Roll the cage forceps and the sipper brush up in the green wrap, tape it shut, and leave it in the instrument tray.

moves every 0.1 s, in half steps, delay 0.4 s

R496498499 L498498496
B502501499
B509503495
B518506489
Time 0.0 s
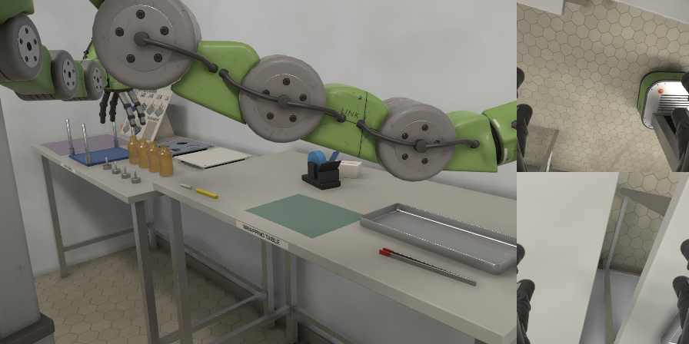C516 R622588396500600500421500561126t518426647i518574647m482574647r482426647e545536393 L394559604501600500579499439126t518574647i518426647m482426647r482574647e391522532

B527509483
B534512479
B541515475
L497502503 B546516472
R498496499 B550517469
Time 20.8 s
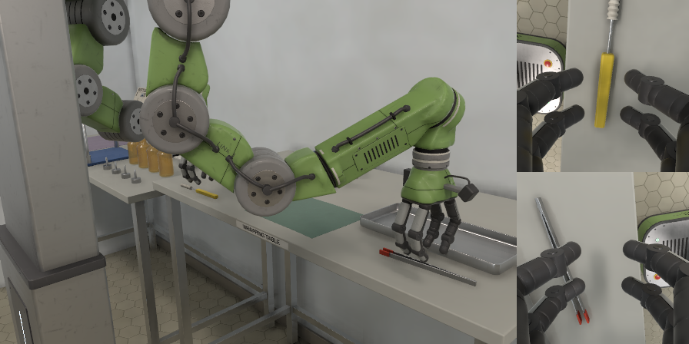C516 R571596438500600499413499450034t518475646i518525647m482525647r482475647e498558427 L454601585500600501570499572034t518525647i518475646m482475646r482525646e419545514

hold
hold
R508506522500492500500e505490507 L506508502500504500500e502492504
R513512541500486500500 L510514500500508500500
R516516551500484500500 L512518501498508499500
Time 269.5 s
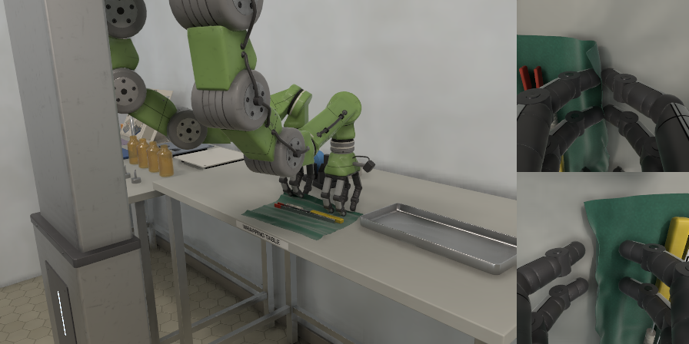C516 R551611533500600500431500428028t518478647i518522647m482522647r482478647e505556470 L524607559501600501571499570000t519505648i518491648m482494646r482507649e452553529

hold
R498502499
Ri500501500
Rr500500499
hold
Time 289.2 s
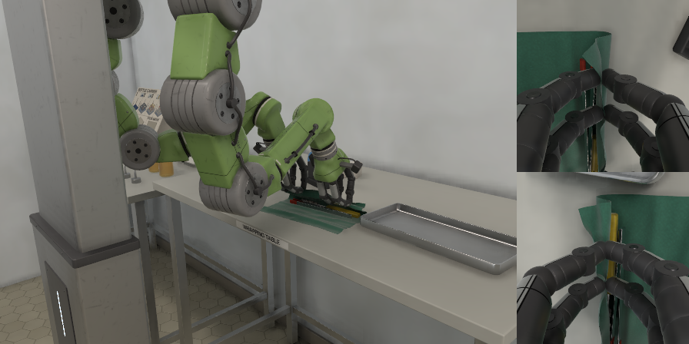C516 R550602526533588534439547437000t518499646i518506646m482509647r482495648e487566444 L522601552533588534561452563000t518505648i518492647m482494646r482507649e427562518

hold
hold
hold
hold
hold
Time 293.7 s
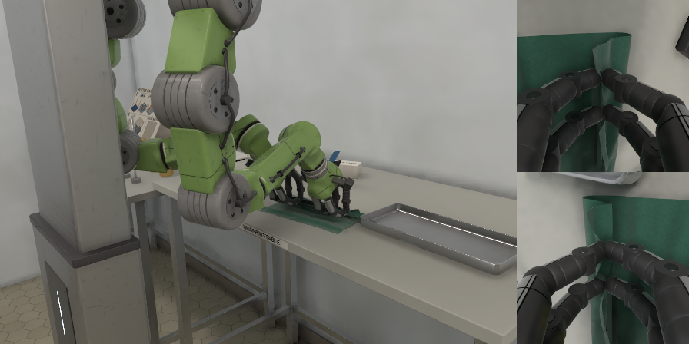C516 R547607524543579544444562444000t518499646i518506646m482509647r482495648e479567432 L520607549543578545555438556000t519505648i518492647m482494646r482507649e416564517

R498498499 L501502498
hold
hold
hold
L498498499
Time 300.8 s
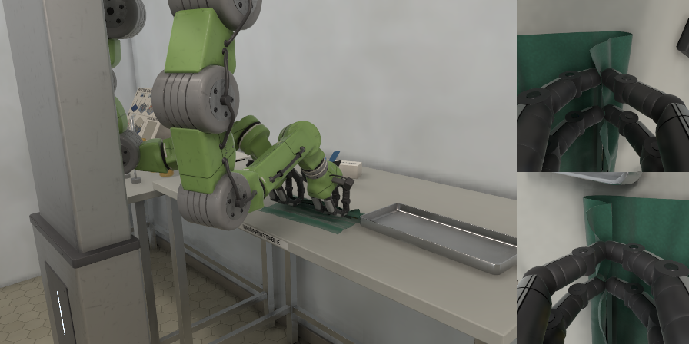C516 R547607524543579544445562444000t518499646i518506646m482509647r482495648e479567432 L520607549543578545555438556000t519505648i518492648m482494646r482507649e416564517

R497500498491500508500t500488500i500509500m500505499r500491498 L498498499491500508500t500509499i500494499m500491501r500507498
R497500495490500510500m500507500r500491499 L496500499491500508500t500509500i500492500m500490501r500507499
R495500493490500510500 L495502496490500510500t500505501i500494501m500494501
R492502491490500510500m500502501r500498501 L495502493490500510500t500501500i500498500m500498500r500502500
R490504490490500510500 L493502492490500510500
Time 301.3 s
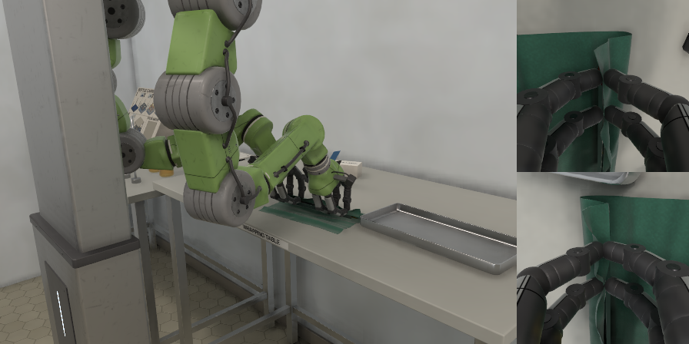C516 R547607524538583540441555441000t518493646i518507646m482509646r482492646e481567435 L520607549539583540558444559001t519509646i518492646m482492645r482509646e419564517

R490502490491500508500m500499500 L491502493491500508500
R491500493494500508500 L492502494495500506500
R491500493496500505500 L493500492496500505500
R492496494 L495496493
R492494494 L495492496500500500500
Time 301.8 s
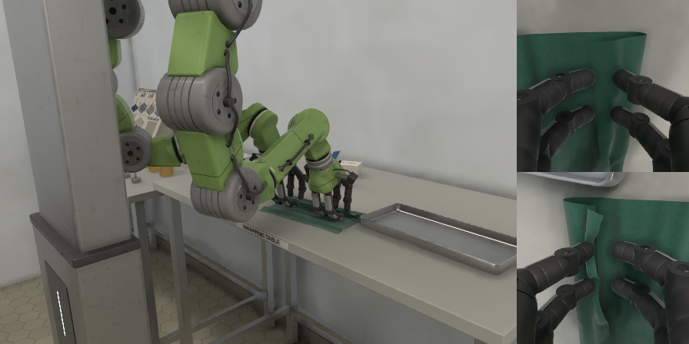C516 R546608522530590532437544436013t518486646i518515646m482515647r482485647e484566439 L519608548531590531563456564014t519515646i518485646m482485646r482515646e423563518

R494488495502500497500 L495488496502500497500
R494486495504500495500 L494484495504500495500
R494480495507500495500 L494480495507500495500
R495478496508500493500 L494480495508500493500
L497486498
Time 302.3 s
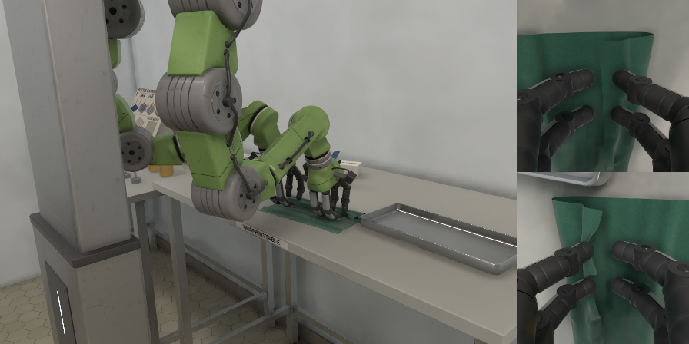C516 R544608520529591530436542435013t518486646i518515646m482515647r482485647e483566439 L518607547530591530564458565013t519515646i518485646m482485646r482515646e424562518

R497494498 L498494499
hold
hold
L498498499
hold
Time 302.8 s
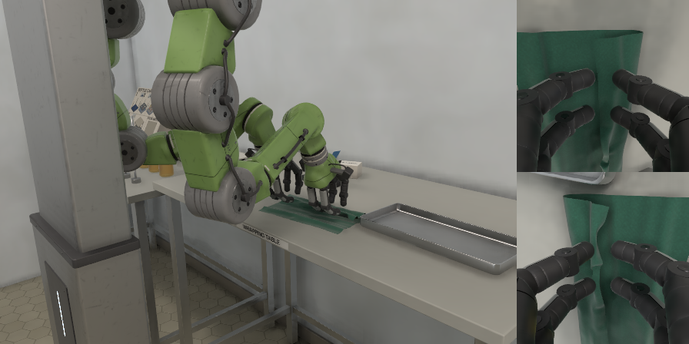C516 R543604520532588534438547437013t518486646i518515646m482515647r482485647e481566436 L517603546534588534562452563013t519515646i518485646m482485646r482515646e420562517

R500500497
R500502497
hold
hold
hold
R494500495490500510500t500497500i500502500m500503500r500498500 L495502493490498510500t500502500i500497500m500498500r500502500
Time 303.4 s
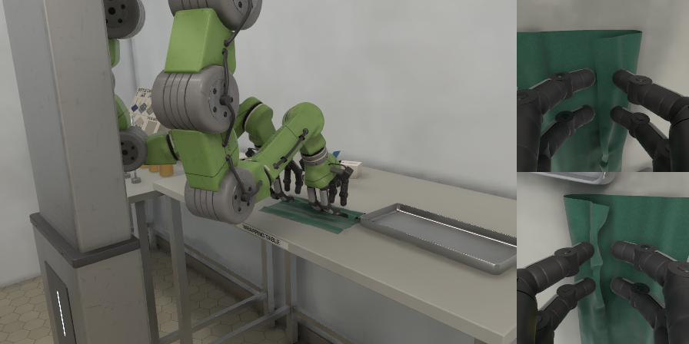C516 R543604520532588534438547437013t518486646i518515646m482515647r482485647e481566436 L517603546534588534562452563013t519515646i518485646m482485646r482515646e420562517

R490500490478500518500 L493504487480498520500
R489500489475500521500r500498500 L494504482476500524500
R489502489477500523500m500501500 L494506482477500523500
R490504490478500521500 L494506485478500521500
R489504491480500520500 L493508489481498518500
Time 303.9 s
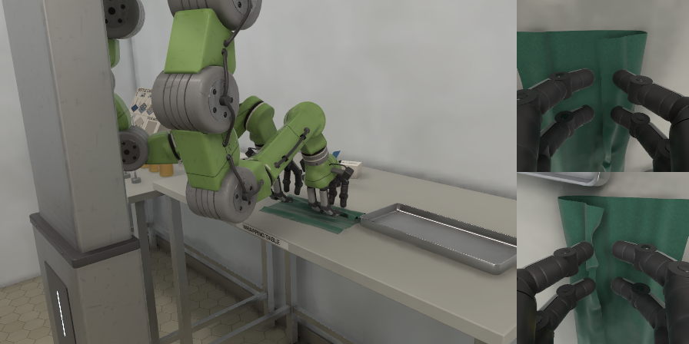C516 R542604519529591530436542435015t518484646i518516646m482516647r482484647e482566437 L516603545530591530563458565016t519516646i518484646m482484646r482516646e422562517

R491506493482500516500 L493508492484498518500
R494508495483500515500 L495510493485500516500
R498510496486500512500 L497512498487500513500
R498512499489500511500 L498512499490500510500
R500514500491500508500 L498514499491500508500
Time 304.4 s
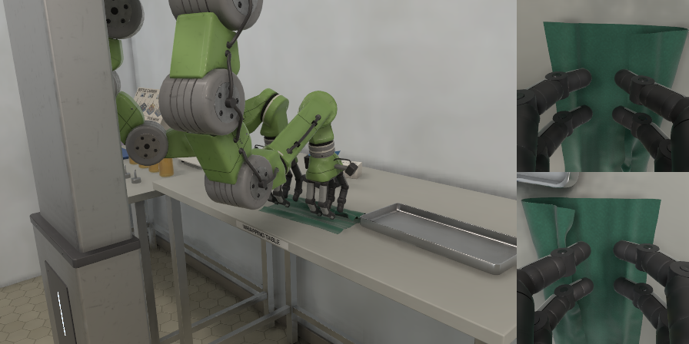C516 R539606515510599511431515430018t518483646i518517646m482517647r482483647e490563448 L514606541511599511568484571018t519517646i518482646m482483646r482517646e433559520

R499512502492500507500 L498514499492500507500
R497508500 L498510499
L498502499499500502500
hold
hold
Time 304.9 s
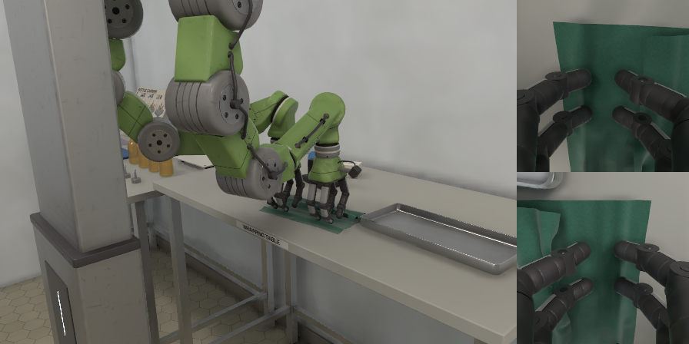C516 R539609515502600501430502429018t518483646i518517646m482517647r482483647e493562453 L514609540502600503569497572018t519517646i518482646m482483646r482517646e438558521

hold
hold
hold
L496498499
hold
hold
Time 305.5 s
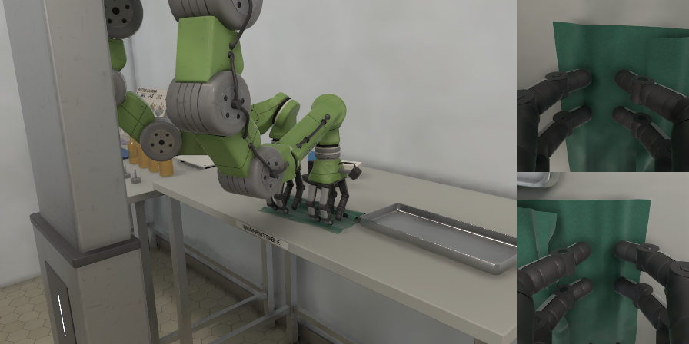C516 R539610515501600500430501429018t518483646i518517646m482517647r482483647e494561454 L514610540500600501569499572018t519517646i518482646m482483646r482517646e439558522

hold
R498502499 L500502500
R498506499 L500506500
R498508499 L498508499
R498506499 L498506499
R498504499 Li500500501r500501501
R498504499 Lm500499501
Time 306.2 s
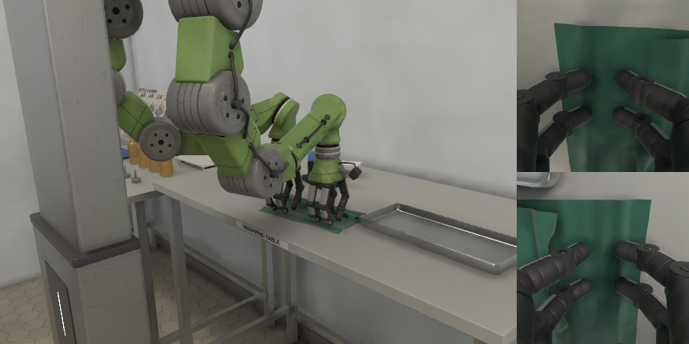C516 R539610515501600500430501429018t518483646i518517646m482517647r482483647e494561454 L514610540500600501569499572018t519517646i518482646m482483646r482517646e439558522

L498504499
Rr500499500
L497502498
L496502499m500498501
R497502498500502500500 L496502499500502500500
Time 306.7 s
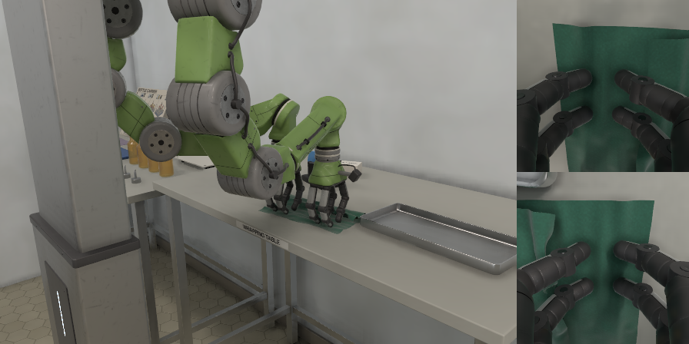C516 R539611515501600501430501429018t518483646i518517646m482517646r482483647e494562454 L514611540501600501569498572018t519517646i518483646m482484646r482517646e439558522

R494502498 L496502502500504500500
R491502498500504500500i500501501m500501501 L493502502500504500500
R488502499500506500500m500502501 L492502504500506500500
R486504499500506500500 L491502505500506500500r500501500
R483504499499506502500i500502501 L489502507500508500500
R481504498499508502500 L489502507500508500500
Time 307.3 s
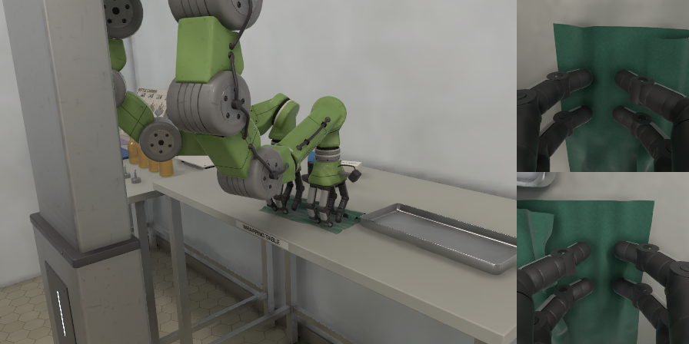C516 R539611515500600501429501429018t518483646i518517646m482516646r482483646e494562454 L514611541501600501571499571017t519517646i518483647m482483647r482517647e439558522

R481504498500510500500i500503501m500503501 L489504507499510502500
R481504498500510500500 L488502509499510502500i500499500m500498500r500499499
R478504498499510502500 L487502510500510500500r500499500
R481504498499508502500i500503501 L490502510500508500500
hold
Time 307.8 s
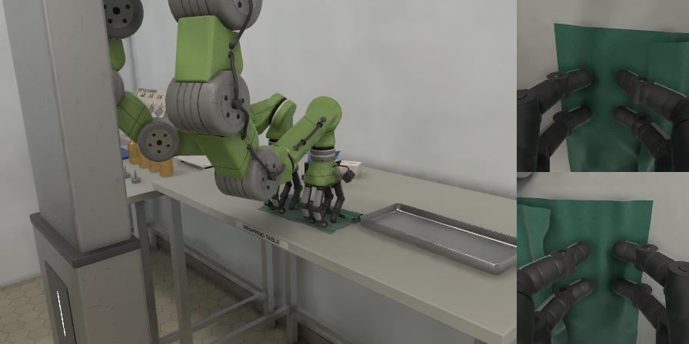C516 R535611515500600501425500434017t518483646i518516646m482516646r482483646e493562453 L512611542501600501575499566018t519517646i518483647m482483647r482518647e438558522

R494504498500502500500i500503501 L497502500500502500500i500498501
Lr500501500
Ri500504501
Lm500500501
Rm500503501 Li500499501 B496500500
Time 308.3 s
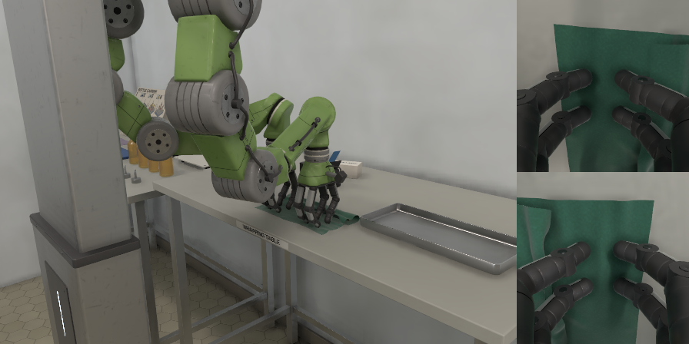C516 R532611515500600500421500439018t518483646i518517646m482517647r482483646e491563452 L510611544501600500579499561018t519517646i518483646m482482647r482517646e437558522

B483500500
B467500500
Rr500501500 B454500500
Li500497501 B451500500
Rt500500501r500501501 Li500496501r500499500 B455500500
Lm500498500 B468500500
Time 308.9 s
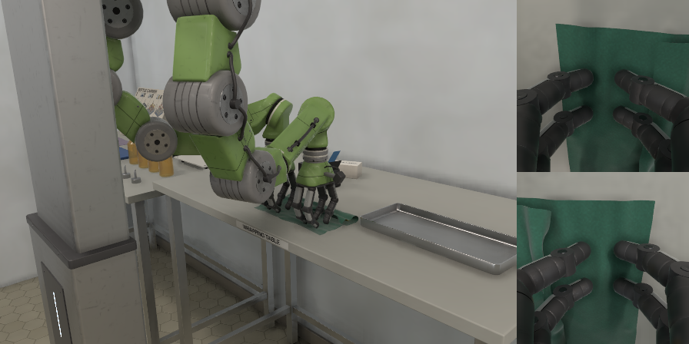C516 R529611513499600500421500439018t518483646i518517646m482517646r482482646e486562448 L507611542501600500579499561016t519517646i518484646m482484647r482518646e432558518

Ri500501500m500501500 Li500500499m500500499
R514506511i500498500m500498500r500500499
Ri500497499m500498499
Li500501500
Rm500494499r500498501 Lr500501501
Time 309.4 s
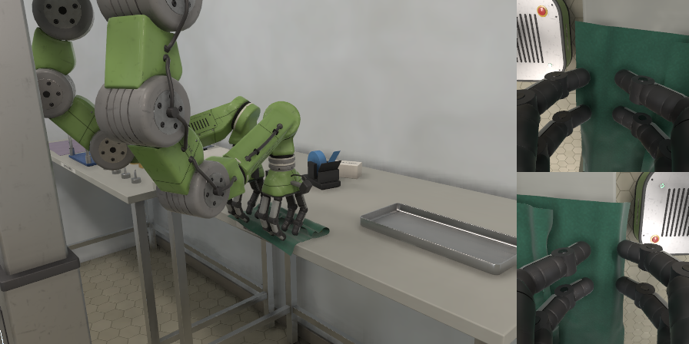C516 R510610498501600501421501439021t518483647i518520647m482520647r482483647e472563437 L489610527502600501579498561020t519517646i518481647m482482647r482517646e418558507

Rt500496501i500491498m500491498r500498501 Lm500500501
Rt500495501i500490498m500490498r500498501 Lt500501501i500500501
Rm500491497 Lr500501500
Ri500492498
Rm500492497
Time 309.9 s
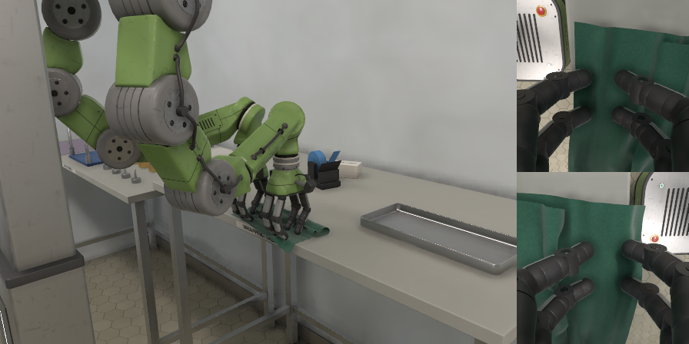C516 R513611500500600500421500439022t518485646i518523648m482523648r482484646e472562437 L491611530501600500579499561017t519517646i518483646m482483646r482517646e418558507

R500500500i500491498m500491497 L500500500
R502500501498500503500 L500500500499500502500m500499500
R502500501495500506500m500490497 L502502501496500505500i500499500
R502500501494500508500i500491497m500495499 L502504501495500506500
R500500500495500506500i500495498m500503501 L500504500495500506500t500501500
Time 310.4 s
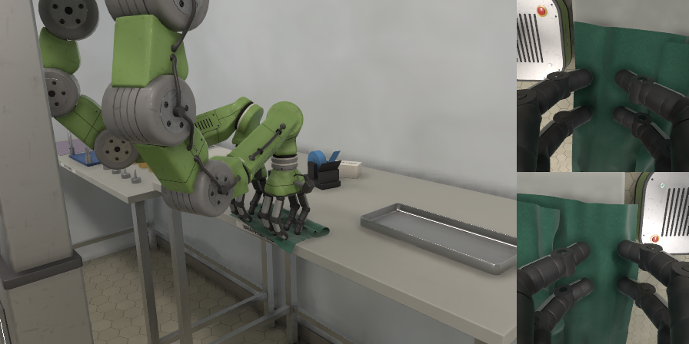C516 R512611500500600500421500439021t518482646i518520647m482520648r482483646e472563436 L491611529501600500579499561018t519517647i518483647m482483647r482518647e418558507

R498502499496500505500t500500501i500503501m500506502 L497502498
Ri500505501
L495502496
Rt500499500i500503500 L494502495m500501500
R497502498 L492502494
